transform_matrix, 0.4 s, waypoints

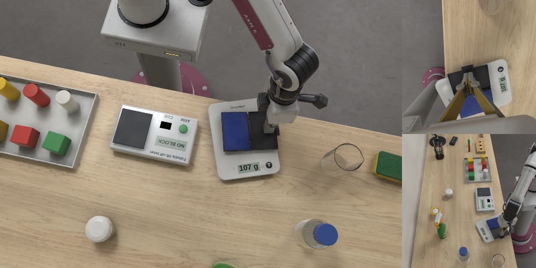R 359 452 41, 13 4 -99, 96 25 14, 0. Camera 658 323 903, -27 -5 -96, -21 98 0
matrix: -0.256 0.957 0.133 0.359 0.967 0.253 0.043 0.452 0.008 0.140 -0.990 0.041; gripper: 0.000

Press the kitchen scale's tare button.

matrix: -0.295 0.945 0.139 0.365 0.955 0.291 0.050 0.454 0.007 0.148 -0.989 0.055; gripper: 0.001
